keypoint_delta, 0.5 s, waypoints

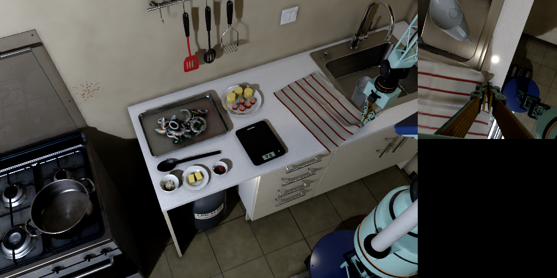R 719 1427 1035, 0 100 0, 54 0 -84, 2. Base. Camera 1537, -3 84 55, 100 3 0

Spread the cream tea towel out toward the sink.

R481456532502500497498500504
